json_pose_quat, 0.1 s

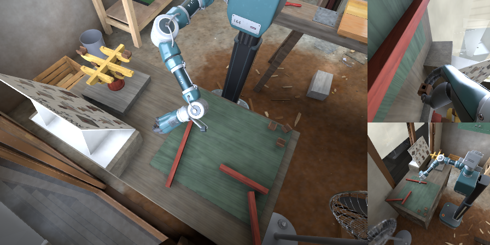R 647 -94 899, -8 -72 -69, 99 -11 0, 28, tips 16 25 125, 24 67 125, 7 69 126, -10 43 56, -22 42 51. Base. Camera 928 241 1707, -38 -27 -88, -58 82 0
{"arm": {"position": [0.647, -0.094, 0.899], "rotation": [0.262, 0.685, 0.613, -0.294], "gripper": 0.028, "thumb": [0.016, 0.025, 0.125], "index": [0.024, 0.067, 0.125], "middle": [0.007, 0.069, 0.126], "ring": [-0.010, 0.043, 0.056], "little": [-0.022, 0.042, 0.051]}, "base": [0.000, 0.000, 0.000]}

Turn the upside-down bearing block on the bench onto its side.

{"arm": {"position": [0.648, -0.094, 0.895], "rotation": [0.265, 0.683, 0.613, -0.296], "gripper": 0.013, "thumb": [0.016, 0.033, 0.123], "index": [0.023, 0.064, 0.124], "middle": [0.006, 0.064, 0.124], "ring": [-0.011, 0.043, 0.056], "little": [-0.021, 0.041, 0.051]}}
